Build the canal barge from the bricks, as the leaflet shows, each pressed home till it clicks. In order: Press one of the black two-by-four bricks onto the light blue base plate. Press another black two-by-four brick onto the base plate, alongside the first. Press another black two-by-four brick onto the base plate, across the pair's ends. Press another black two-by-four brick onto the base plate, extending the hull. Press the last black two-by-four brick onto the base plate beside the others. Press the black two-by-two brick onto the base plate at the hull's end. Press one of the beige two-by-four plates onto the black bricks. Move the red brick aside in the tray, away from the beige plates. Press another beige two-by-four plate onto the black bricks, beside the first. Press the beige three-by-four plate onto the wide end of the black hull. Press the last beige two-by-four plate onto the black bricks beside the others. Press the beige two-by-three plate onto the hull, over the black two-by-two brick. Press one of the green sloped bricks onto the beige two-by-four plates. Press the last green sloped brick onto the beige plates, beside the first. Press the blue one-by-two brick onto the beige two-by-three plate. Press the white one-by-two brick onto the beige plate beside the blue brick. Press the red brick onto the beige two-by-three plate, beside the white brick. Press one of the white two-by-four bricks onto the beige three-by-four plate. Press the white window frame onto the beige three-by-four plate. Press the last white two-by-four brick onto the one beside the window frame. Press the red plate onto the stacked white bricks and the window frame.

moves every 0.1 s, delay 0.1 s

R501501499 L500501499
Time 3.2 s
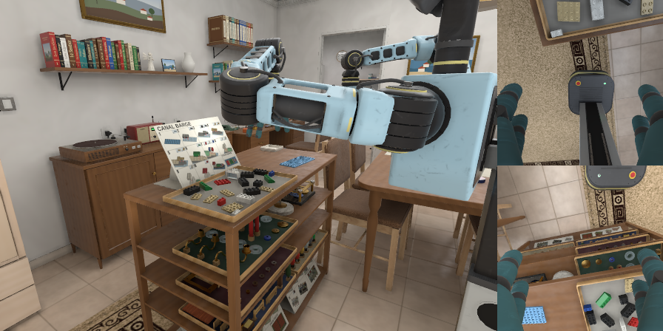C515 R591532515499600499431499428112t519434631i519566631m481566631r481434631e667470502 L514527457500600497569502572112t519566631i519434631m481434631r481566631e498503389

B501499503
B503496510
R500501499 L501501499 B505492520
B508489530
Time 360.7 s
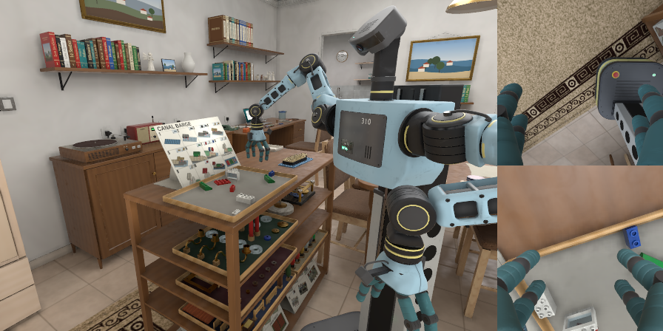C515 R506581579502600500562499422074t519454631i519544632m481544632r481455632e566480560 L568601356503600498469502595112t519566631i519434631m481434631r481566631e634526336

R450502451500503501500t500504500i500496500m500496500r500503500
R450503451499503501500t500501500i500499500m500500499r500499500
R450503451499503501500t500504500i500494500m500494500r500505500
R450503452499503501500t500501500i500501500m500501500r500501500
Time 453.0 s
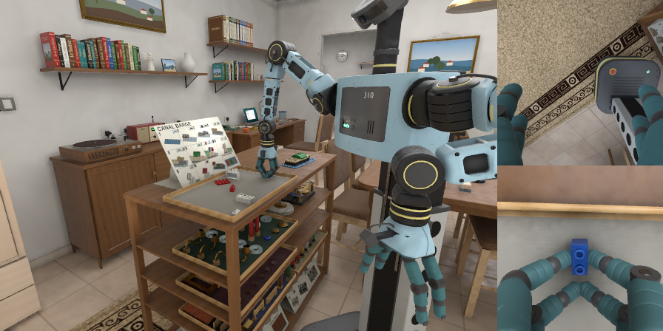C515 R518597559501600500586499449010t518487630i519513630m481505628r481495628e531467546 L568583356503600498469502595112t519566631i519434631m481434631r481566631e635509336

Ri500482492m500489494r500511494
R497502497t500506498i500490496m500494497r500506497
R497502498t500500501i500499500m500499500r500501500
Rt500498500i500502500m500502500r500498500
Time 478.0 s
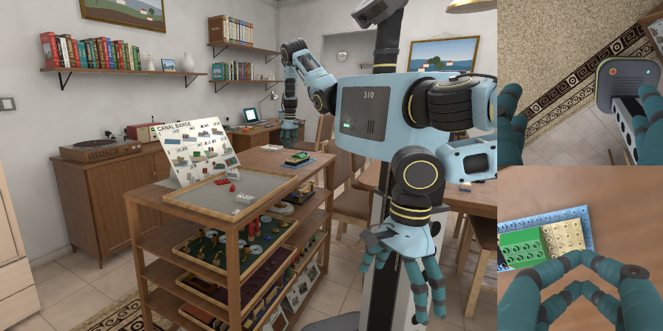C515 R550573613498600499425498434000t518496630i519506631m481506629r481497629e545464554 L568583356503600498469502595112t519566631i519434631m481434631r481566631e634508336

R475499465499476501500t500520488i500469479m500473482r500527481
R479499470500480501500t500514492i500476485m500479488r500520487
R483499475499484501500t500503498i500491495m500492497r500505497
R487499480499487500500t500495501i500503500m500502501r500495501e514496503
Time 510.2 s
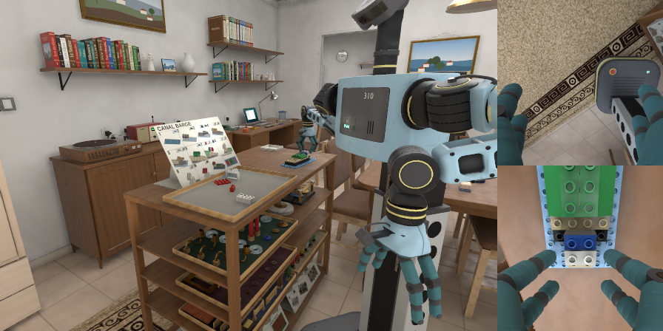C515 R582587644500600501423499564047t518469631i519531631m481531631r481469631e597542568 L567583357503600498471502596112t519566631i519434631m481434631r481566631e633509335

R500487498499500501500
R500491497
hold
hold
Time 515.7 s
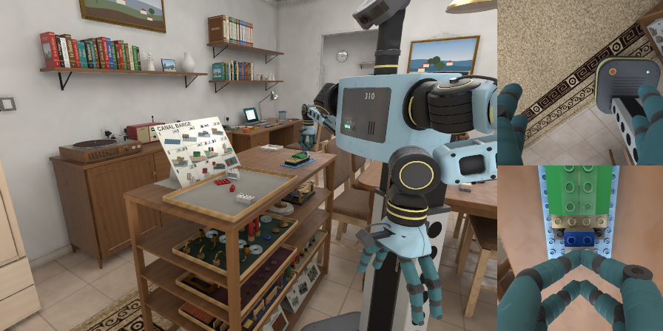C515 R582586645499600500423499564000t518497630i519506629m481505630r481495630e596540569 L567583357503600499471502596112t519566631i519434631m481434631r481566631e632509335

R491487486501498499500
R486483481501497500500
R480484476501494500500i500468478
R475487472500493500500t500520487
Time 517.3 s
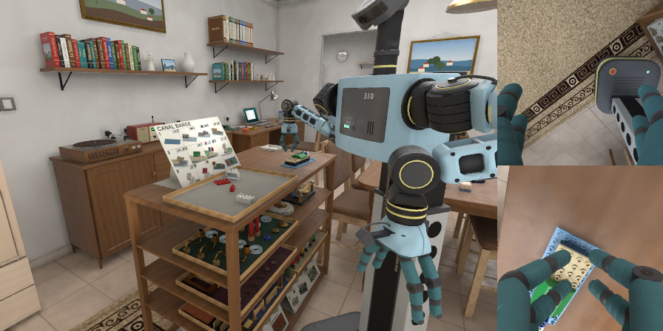C515 R550577606500600501401500515018t518483631i519517631m481517631r481483631e602551558 L567583357503600498471502596112t519566631i519434631m481434631r481566631e633509335

R460501453499475500500e495494507
R461501453499475500500t500497500i500504500m500504500r500496500e497487512
R461501453499476500500
R461501453499476500500t500497500i500504500m500504500r500496500
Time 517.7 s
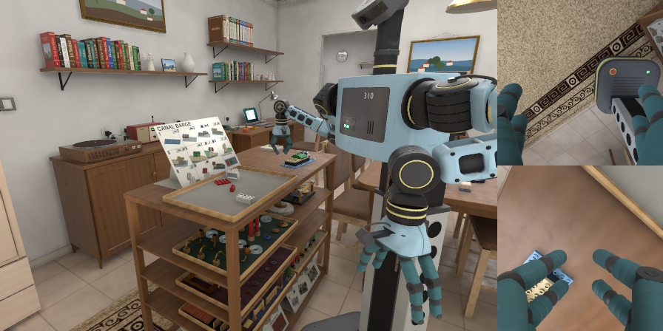C515 R536577591499600501401500486027t518478631i519522631m481522631r481478631e599549561 L567583357503600498471502596112t519566631i519434631m481434631r481566631e633509335

R461502454499476500500t500497500
R460503455498476500500t500496500i500504500m500503500r500496500
R461503455498476500500
R461503455499476500500t500497500i500504500m500504500r500497500e475492514
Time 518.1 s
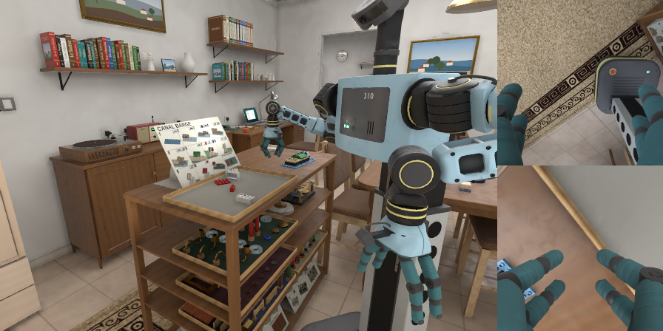C515 R526578578500600501407500464033t518475631i519525631m481525632r481475632e594548565 L567583357503600498471502596112t519566631i519434631m481434631r481566631e633509335

R462504454499475501500
R462505454499475501500t500496500i500503500m500504500r500496500
R461505454499475501500t500497500
R460504454499476500500t500497500i500503500m500503500
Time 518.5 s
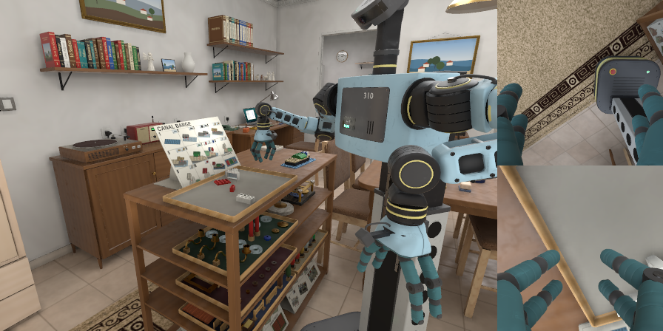C515 R514579565499600500419500441040t518472631i519528631m481528632r481472632e584546569 L567583357503600498471502596112t519566631i519434631m481434631r481566631e633509335

R460504454499476500500
R460505454499476500500
R460505454499476501500
R460506454499476501500
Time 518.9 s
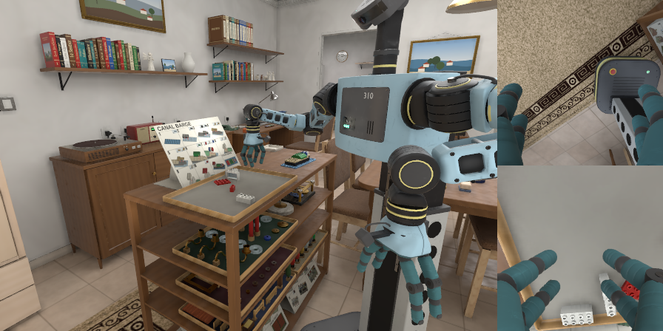C515 R502580551500600500437500422045t518469631i519531631m481531631r481470632e570540573 L567583357503600498471502596112t519566631i519434631m481434631r481566631e633509335

R460506454498477501500e454461506
R460508453498478501500
R462509459498481501500e447415497
R467509467499484501500e450406485
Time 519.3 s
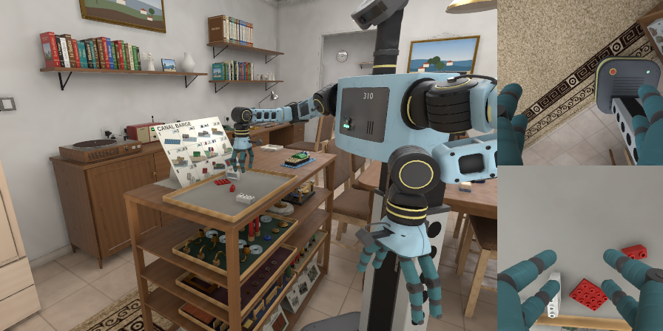C515 R491582537500600499459499409046t518469631i519531631m481531631r481470632e552526576 L567583357503600498471502596112t519566631i519434631m481434631r481566631e633509335

R471508472500487501500
R474510473499489500500
R477511476499491500500
R480511480499493501500
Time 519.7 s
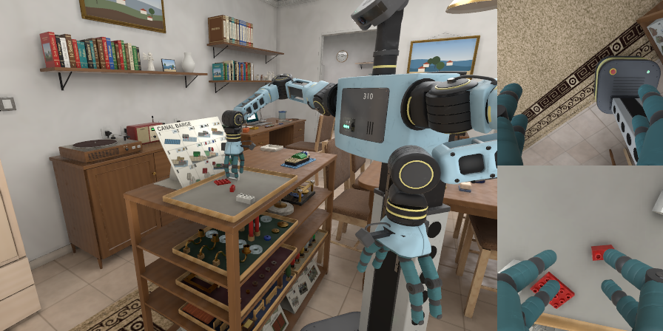C515 R483584528501600499474500403046t518469631i519531631m481531632r481470632e535497567 L567583357503600498471502596112t519566631i519434631m481434631r481566631e633509335

R484511484499495501500
R487510488
R491509491
R494508494
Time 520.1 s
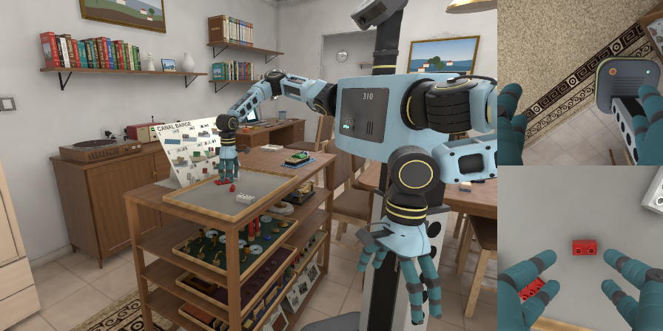C515 R478587522501600498480499402046t518469631i519531631m481531632r481470632e527494561 L567583357503600498471502596112t519566631i519434631m481434631r481566631e633509335

hold
hold
hold
hold
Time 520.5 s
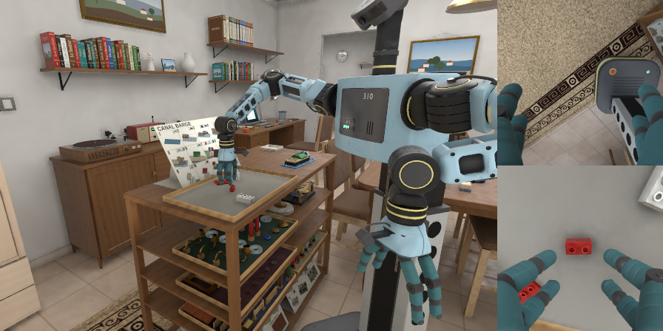C515 R477589521500600498481498402046t518469631i519531631m481531632r481470632e525494559 L567583357503600498471502596112t519566631i519434631m481434631r481566631e633509335

hold
hold
R497502499
hold
hold
R498502499
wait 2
R499502500
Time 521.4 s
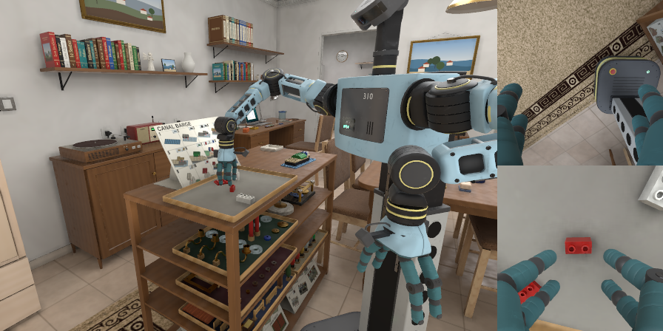C515 R476589521500600498481498402046t518469631i519531631m481531632r481470632e525494559 L567583357503600498471502596112t519566631i519434631m481434631r481566631e633509335

R500504500501499500500
R500507500
R499511499
R498514499501500500500
R498515499501500500500
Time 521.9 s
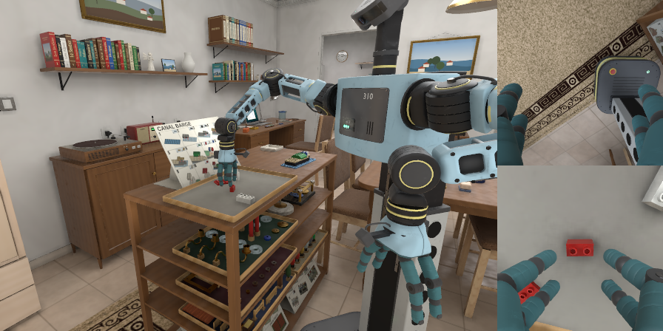C515 R477591521500600499481499402046t518469631i519531631m481531632r481470632e525494559 L567583357503600498471502596112t519566631i519434631m481434631r481566631e633509335

R498515500
R498514500
R498512500
R499509499
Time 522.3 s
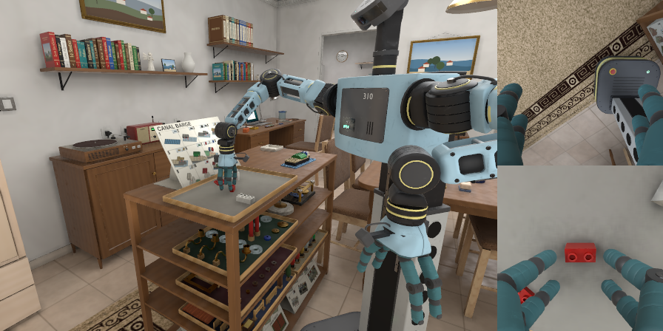C515 R477595522500600499481499402046t518469631i519531631m481531632r481470632e523495557 L567583357503600498471502596112t519566631i519434631m481434631r481566631e633509335

R499506499
hold
hold
hold
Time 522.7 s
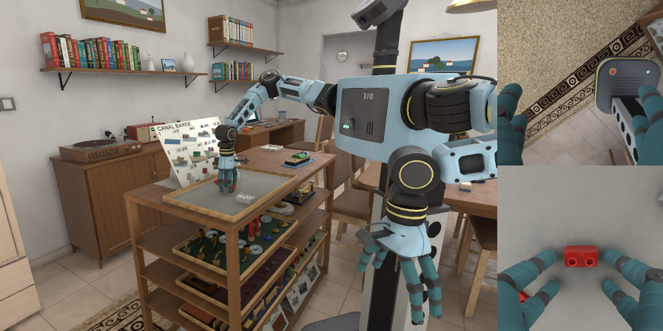C515 R477597522500600499482499402046t518469631i519531631m481531632r481470632e522496556 L567583357503600498471502596112t519566631i519434631m481434631r481566631e633509335

Rt500506500i500494500m500493500r500507500
Rt500502500i500496499m500496499r500504499
Rt500510498i500484496m500484496r500516496
Rt500505500i500494500m500494500r500506500
hold
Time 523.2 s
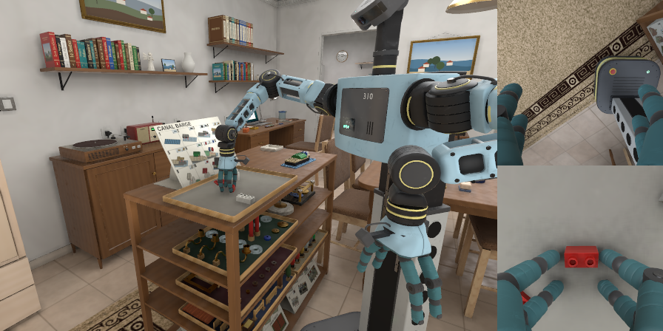C515 R477597522500600499481499402036t518473631i519526631m481525631r481475631e522496556 L567583357503600498471502596112t519566631i519434631m481434631r481566631e633509335

Rt500502500i500497500m500498500r500502500
Rt500511496i500483494m500484494r500516494
Rt500518493i500471487m500473487r500527487
hold
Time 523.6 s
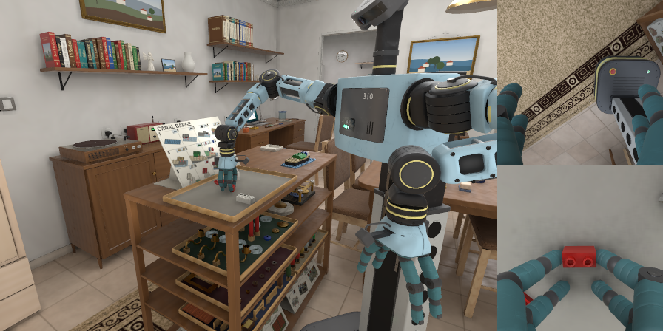C515 R477597522500600499481499402028t518477631i519521631m481518630r481483630e522496556 L567583357503600498471502596112t519566631i519434631m481434631r481566631e633509335

Rt500517494m500486494r500514494
Rt500515495i500476490m500492497r500508497
Rt500514496i500478491m500494498r500506498
Rt500512497i500480493m500496499r500504499
Rt500511497i500482494m500497499r500502499
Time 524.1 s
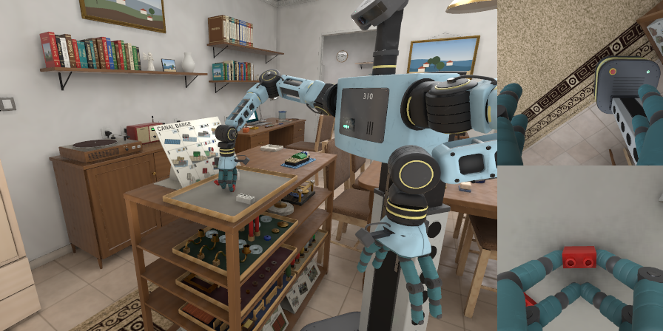C515 R477597522500600499481499402026t518478630i519520630m481506626r481494626e522496556 L567583357503600498471502596112t519566631i519434631m481434631r481566631e633509335

Rt500510498i500484495m500499500r500501500
Rt500508498i500486495m500501500r500499500
R498500499i500487496m500502501r500498501
R499497499t500507498i500488496m500502501r500497501
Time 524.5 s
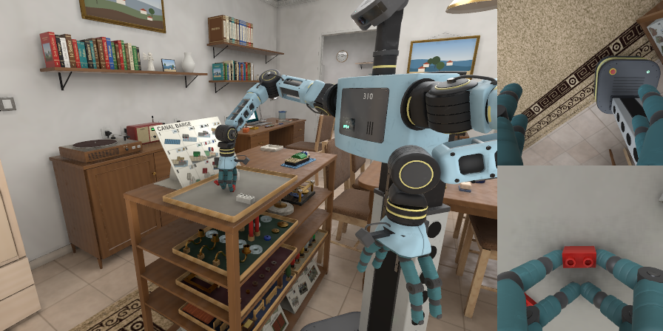C515 R477597522500600499481499402026t518478631i519521631m481508627r481493627e522496556 L567583357503600498471502596112t519566631i519434631m481434631r481566631e633509335

R498494499t500506499i500489497m500503501r500497501
R498491499
R498492499i500490497m500502501r500498501
R499494499
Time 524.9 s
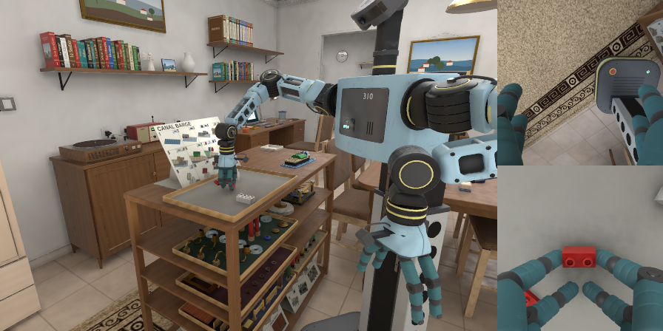C515 R477595522500600499481499402027t518478631i519521631m481510628r481490628e523495557 L567583357503600498471502596112t519566631i519434631m481434631r481566631e633509335

R500495500
R502494502m500501500
R504493506t500506498i500491497r500499500
R506492509
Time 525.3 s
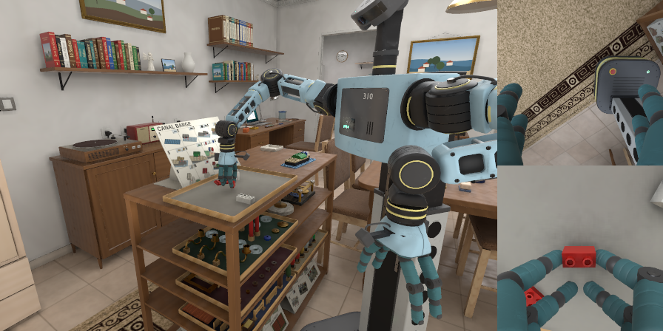C515 R477593522500600499481499402027t518478631i519521631m481511628r481490628e524494558 L567583357503600499471502596112t519566631i519434631m481434631r481566631e633509335

R509492512i500491498m500501501
R512493516i500489497m500499500
R514494518501501500500t500507498i500487496m500498499r500502499e538523533
R515495519m500497499r500503499e542530534
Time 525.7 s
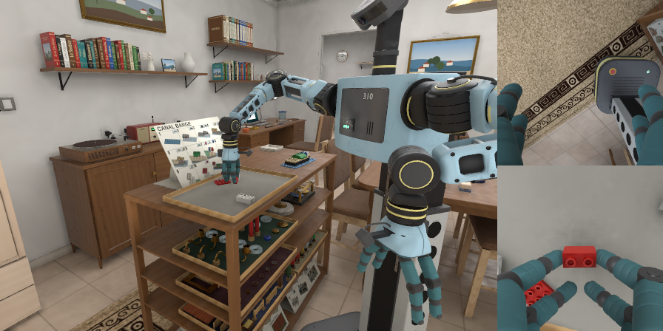C515 R481590527500600499481499402027t518478631i519521631m481512629r481489628e530495563 L567583357503600499471502596112t519566631i519434631m481434631r481566631e633509335

R516496516500502500500e538519527
R516497514
R517497515500503499500i500488496r500500501
R521497522501505499500i500489497m500501501r500499501
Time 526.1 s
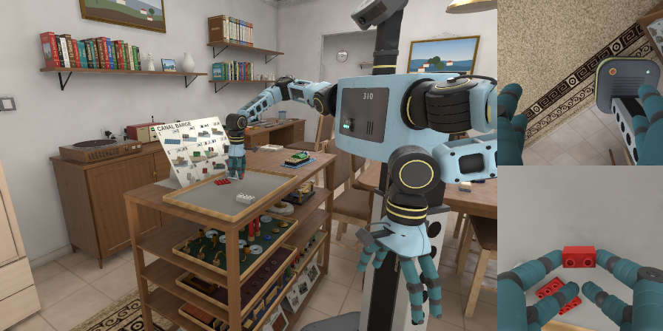C515 R487587534499600499480498402027t518478631i519521631m481509628r481491627e540500571 L567583357503600499471502596112t519566631i519434631m481434631r481566631e633509335

R525496530501509499500t500506499m500502501r500498501
R529494536501512499500i500490497
R532493539501514499500t500505499m500502500r500498500
R534493541501516499500i500491498m500502501
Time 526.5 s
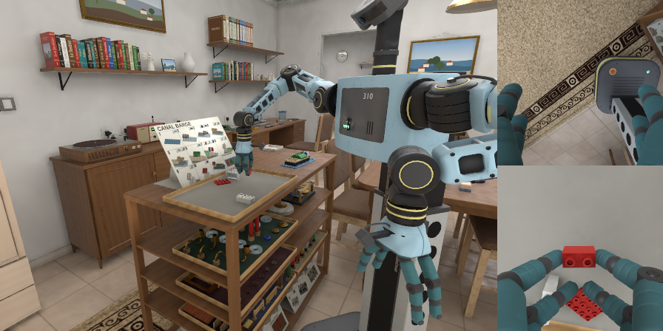C515 R496585544499600499470499405027t518478631i519521631m481511628r481490628e549485571 L567583357503600499471502596112t519566631i519434631m481434631r481566631e633509335

R535493541501519499500t500505499i500492498m500502501r500498501
R535493540500521499500
R534494540500522499500m500501500
R534495539500523499500
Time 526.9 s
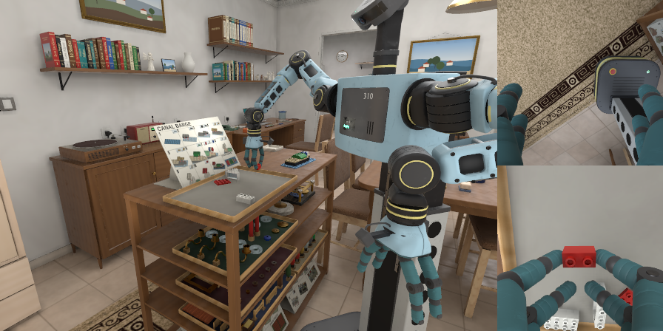C515 R506583556499600499453499412027t518478631i519521631m481512629r481488629e556476568 L567583357503600499471502596112t519566631i519434631m481434631r481566631e633509335

R534496539501524499500t500504499m500501500r500499500
R534497538501524500500i500492498
R534497538501524500500m500501500
R534497538501524499500t500505499
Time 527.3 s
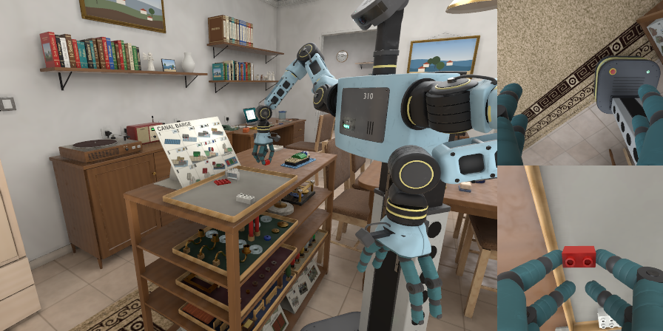C515 R517582569499600499432499427027t518477631i519521631m481513629r481487629e564469565 L567583357503600499471502596112t519566631i519434631m481434631r481566631e633509335

R534497539501524499500i500491497m500499499r500501499e529497499
R534497539501525499500t500506498i500490497r500502499
R533497539501525500500
R534497539501525500500i500490497m500498500
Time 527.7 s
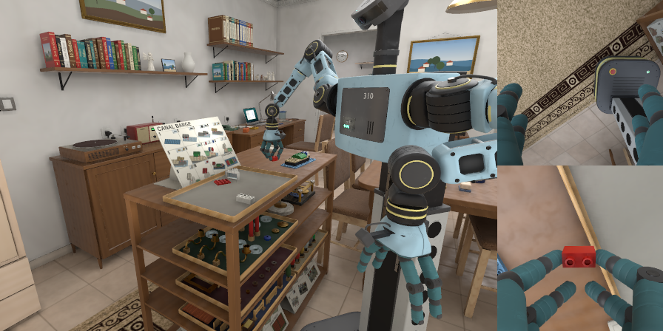C515 R528580582499600500415499447027t518478631i519521631m481513628r481488629e572466564 L567583357503600499471502596112t519566631i519434631m481434631r481566631e633509335

R535497539501524500500t500507498i500488496m500497499r500502499
R535497540500524499500t500508498i500487496m500497499r500503499
R535497540500524499500
R535497540500524499500e521511506
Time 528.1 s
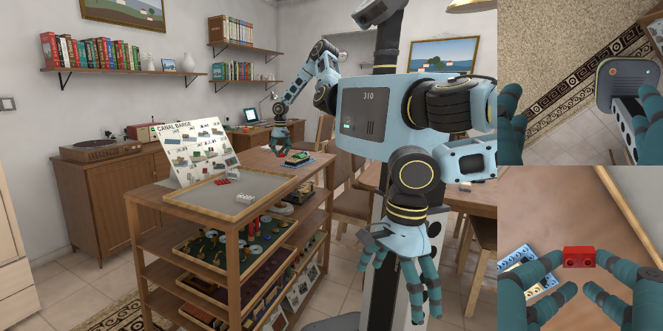C515 R539579595499600500404499471027t518478631i519521631m481510628r481490628e578466563 L567583357503600499471502596112t519566631i519434631m481434631r481566631e633509335

R535497540501524499500t500507498i500488496
R535498540501524500500
R535498539501524500500t500506499i500489497m500501501r500499501
R535498539501524500500
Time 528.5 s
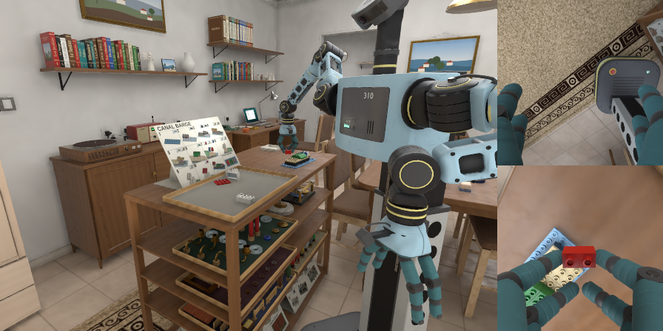C515 R550579608499600500400499497027t518478631i519520631m481510627r481491628e583468564 L567583357503600499471502596112t519566631i519434631m481434631r481566631e633509335

R534498538501524499500e512519510
R534498538501524499500i500490496m500501500r500499500
R533498539501524499500t500506498i500491497m500502500r500498500
R534497539501524500500t500505499i500492498m500503501r500497501
